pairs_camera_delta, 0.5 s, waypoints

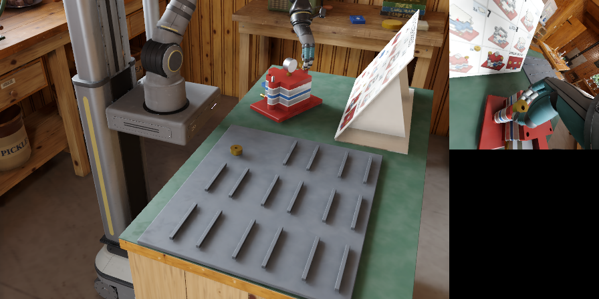R 250 -266 1368, 1 84 55, 7 55 -83, 22, tips 12 22 104, 18 56 105, 4 58 105. Base. Camera 657, -1 -84 -55

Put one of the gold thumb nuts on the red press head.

position x=-1 y=+1 z=+1 rotation rx=-0.1 ry=+5.4 rz=+3.5 grip=-15 thumb thumb_x=+3 thumb_y=+19 thumb_z=-6 index index_x=-1 index_y=-10 index_z=-3 middle middle_x=+0 middle_y=-10 middle_z=-3 | base forward=+0 left=+0 turn_left=+0.0
